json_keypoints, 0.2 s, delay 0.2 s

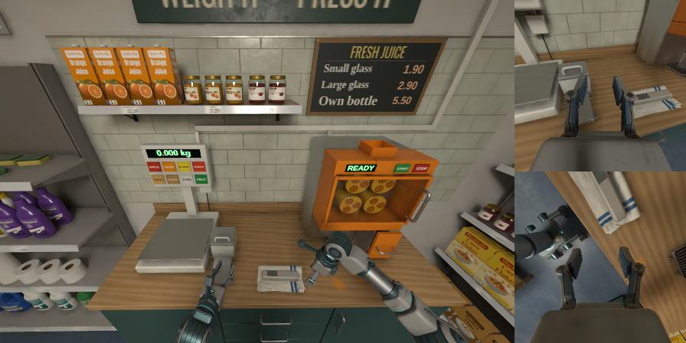R 486 -215 180, 13 21 -97, 84 -54 0, 62. L 495 121 212, 97 -24 -10, -25 -97 -6, 44. Base. Head 0 28. Camera 87 -2 862, 88 0 -48, 0 -100 0
{"right": {"points": [469.6, -240.6, 295.9, 451.0, -193.0, 179.7, 520.5, -237.4, 179.7]}, "left": {"points": [379.1, 149.6, 224.1, 487.2, 90.2, 210.1, 502.8, 151.7, 213.7]}, "base": [0.0, 0.0, 0.000], "head": [-0.001, 0.497]}

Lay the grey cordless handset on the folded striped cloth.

{"done": true}
